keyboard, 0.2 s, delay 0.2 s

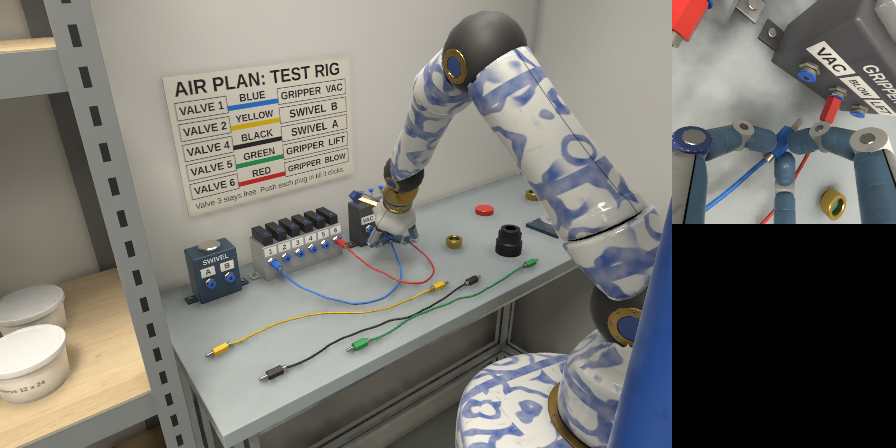R 97 486 978, -5 81 58, 82 -30 49, 12, tips 0 -16 132, 11 6 132, -12 8 133. Base. Camera 532, -2 41 91, 100 5 0

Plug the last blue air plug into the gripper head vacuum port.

> a6 f1 w7 i2 q8 l4 x12
